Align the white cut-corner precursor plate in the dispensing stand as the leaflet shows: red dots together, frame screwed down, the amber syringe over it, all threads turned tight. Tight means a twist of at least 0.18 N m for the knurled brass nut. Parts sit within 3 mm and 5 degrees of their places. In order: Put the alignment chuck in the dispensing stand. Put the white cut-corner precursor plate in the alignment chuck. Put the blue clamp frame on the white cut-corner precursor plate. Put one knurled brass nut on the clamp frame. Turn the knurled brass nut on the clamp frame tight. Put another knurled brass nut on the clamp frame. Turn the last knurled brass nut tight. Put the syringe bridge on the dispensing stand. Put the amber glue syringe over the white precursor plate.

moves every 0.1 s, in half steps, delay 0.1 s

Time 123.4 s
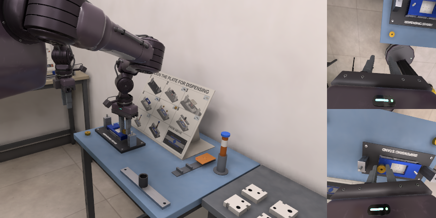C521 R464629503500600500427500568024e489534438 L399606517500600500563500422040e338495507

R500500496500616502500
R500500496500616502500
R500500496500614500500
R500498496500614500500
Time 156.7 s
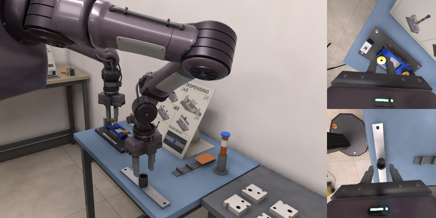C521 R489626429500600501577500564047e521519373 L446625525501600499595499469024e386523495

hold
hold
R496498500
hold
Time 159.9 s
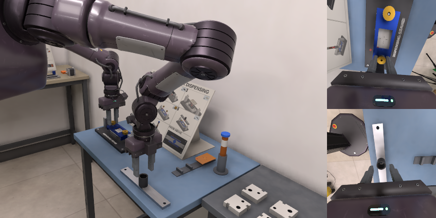C521 R489626429500600501577500564047e521519373 L447629525500600500418500442024e389521494

L496500498500614502500e509506491
L496500498500614500500e507504495
L496500498500616500500e507504495
L496500498500614500500e509506495
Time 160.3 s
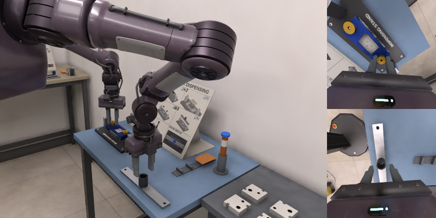C521 R489626429500600501577500564047e521519373 L447629525500600500403500526024e389521494

L496500498500614500500e507508495
L496498498500614502500e509506493
L496498498500614502500e509506493
L496498498500614500500
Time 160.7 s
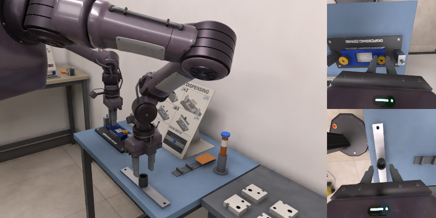C521 R489627429500600501577500564047e521519373 L447629525500600500457500590024e389521493

L496498498500614500500e509504495
L496498498500614500500e507512493
L496498498498614500500
L496498498498606500510
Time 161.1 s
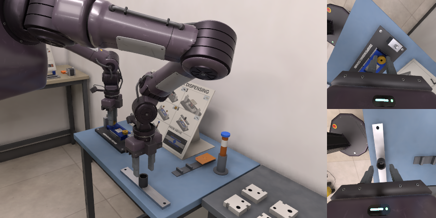C521 R489626429500600501577500564047e521519373 L447629525500600500542500591024e389521494

L496498498500566500509
hold
L496498498500504500500
hold
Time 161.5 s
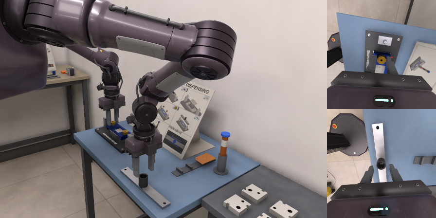C521 R489627429500600501577500564047e521519373 L447629525500600500574500567033e390518493

hold
L494498499500490500500
L494498499500450500500
L496500498500408500500
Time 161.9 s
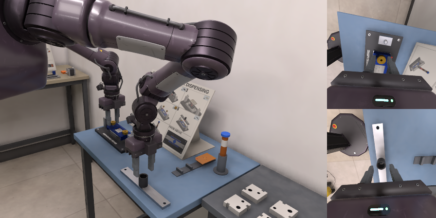C521 R489626429500600501577500564047e521519373 L447629525500600500573500568033e390518493

L496500498500390500500
L494498497500386500500
L494498499500386500500
L494498497500386500500
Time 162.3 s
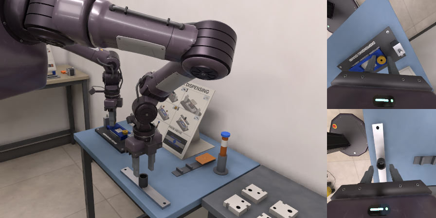C521 R489626429500600501577500564047e521519373 L447629525500600500493500600033e389523493

L496498496502386500500
L496498498502388500500
L496498498500388500500
L494498497500386498500
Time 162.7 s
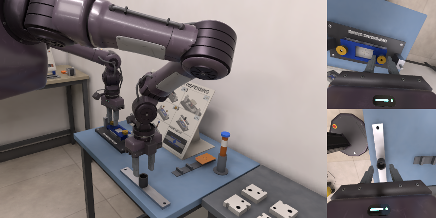C521 R489626429500600501577500564047e521519373 L447629525499600500419499559033e388528492

L494498497502386500500
L494498497500386500500
L496498496500388500500
L494498495502388500500
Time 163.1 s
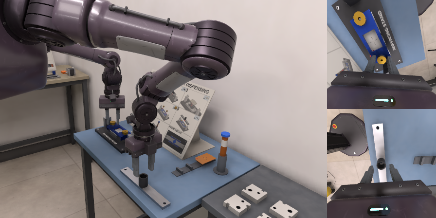C521 R489626429500600501577500564047e521519373 L447629525500600500403500476033e387531491

L496496496502386500500
L494498497500386500500
L496498496500386498500
L496498496500386498500
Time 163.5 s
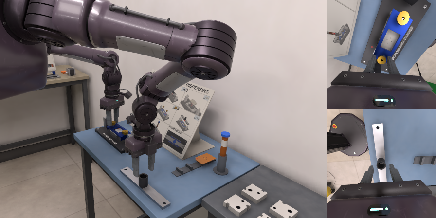C521 R489626429500600501577500564047e521519373 L447629525499600500446500416033e387534490

L494498497500386500500
L494498497500386500500
L496498498502386500500
L496498498502386500500
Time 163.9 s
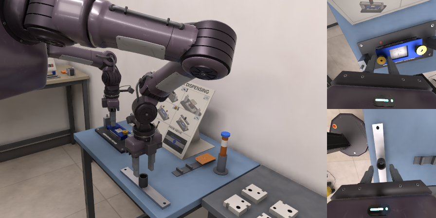C521 R489626429500600501577500564047e521519373 L447629525500600500541500409033e385537490

L496498496500386500500
L494496497500396498467
L494498497500436498500
L494498499500478500500
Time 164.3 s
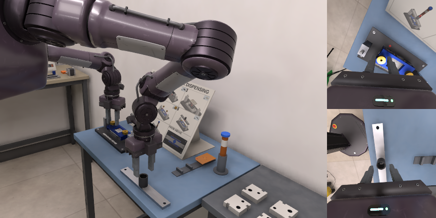C521 R489627429500600501577500564047e521519373 L446629525500600500594500465033e384541489

L498498498500496500500
hold
hold
hold
hold
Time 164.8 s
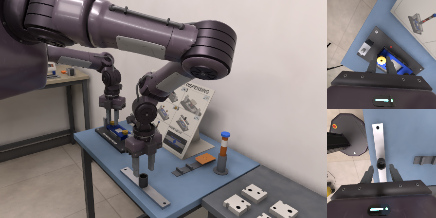C521 R489626429500600501577500564047e521519373 L447629525500600500595500469024e384541488

L496498498500550500500
L496498498500598500500
L496498498500612500500
L496498498500614500500
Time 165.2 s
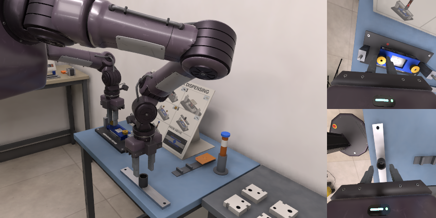C521 R489626429500600501577500564047e521519373 L447629525499600500578500437024e384539489

L496498498500614500500
L496498498500614500500
L496498498500614500500
L496498498500614500500
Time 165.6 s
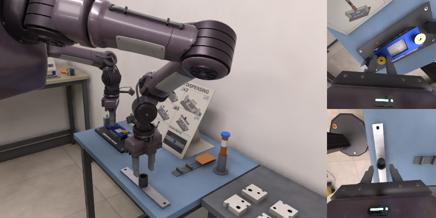C521 R489626429500600501577500564047e521519373 L447629525500600500491500400024e385537490

L496498498498614500500
L496498498498612500500
L496498498500614500500
L496498498500614500500
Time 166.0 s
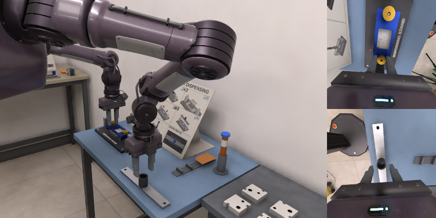C521 R489626429500600501577500564047e521519373 L447629525500600500418500442024e386535490

L496498500500614500500
L496498500500614500500e512480501
L496498500500614500500
L496498500500614500500
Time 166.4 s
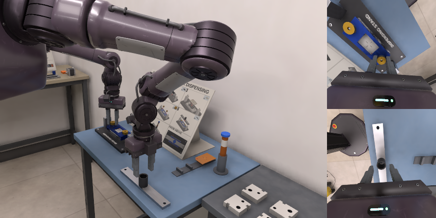C521 R489627428500600501577500564047e521519373 L447629525500600500403500526024e387531491

L496498498500614500500
L496498498500614500500
L496498498500614500500
L496498498500614500500
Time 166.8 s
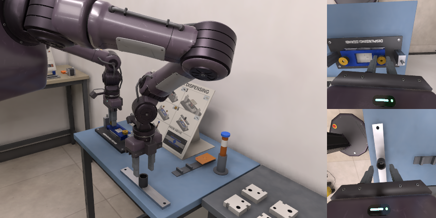C521 R489626429500600501577500564047e521519373 L446629525499600500458500591024e388527492

L496498498500614500500
L496498498500614500500
L496498498500614500500
L496498498500606500510
